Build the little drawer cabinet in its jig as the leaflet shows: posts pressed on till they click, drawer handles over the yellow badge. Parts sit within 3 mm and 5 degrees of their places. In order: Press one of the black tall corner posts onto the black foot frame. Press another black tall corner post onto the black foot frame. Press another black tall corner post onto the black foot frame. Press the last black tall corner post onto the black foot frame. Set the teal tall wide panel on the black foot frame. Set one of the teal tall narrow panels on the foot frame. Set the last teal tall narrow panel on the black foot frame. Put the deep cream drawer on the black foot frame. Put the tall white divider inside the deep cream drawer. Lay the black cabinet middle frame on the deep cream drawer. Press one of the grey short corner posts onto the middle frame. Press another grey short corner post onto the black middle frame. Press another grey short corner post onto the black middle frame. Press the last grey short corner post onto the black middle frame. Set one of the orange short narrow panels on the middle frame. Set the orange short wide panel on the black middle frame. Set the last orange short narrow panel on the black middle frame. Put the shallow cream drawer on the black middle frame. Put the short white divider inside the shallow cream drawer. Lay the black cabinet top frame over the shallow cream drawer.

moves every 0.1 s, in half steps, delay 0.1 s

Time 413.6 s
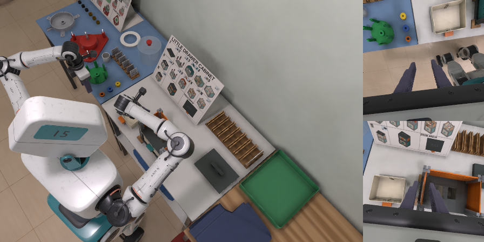C564 R476803404532590531570500428032e512733336 L398794433500600500565500424044e326748423

R447508517492430505500
R437522518490418505500
R431530517490414505500
R433536517490412503500
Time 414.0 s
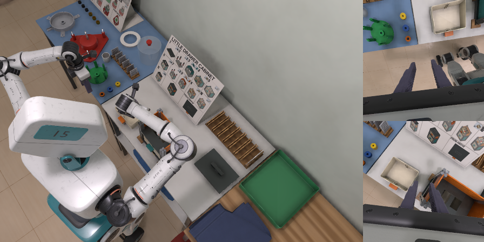C564 R466804407513592536595499467032e515737335 L398794433500600500565500424044e326748423

R433542515488410501500
R435550512488410499500
R441560510492418497500
R450570507494430497500
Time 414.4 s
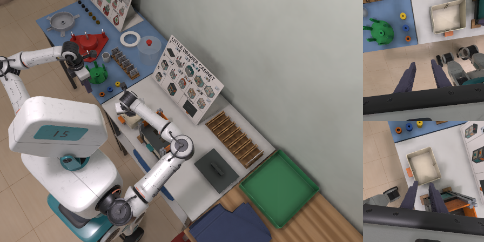C564 R451813411490595528594500534032e513748341 L398794433500600500565500424044e326748423

R468574505496452496500
R484572504500474498500
R494556501500488500500
R498536500
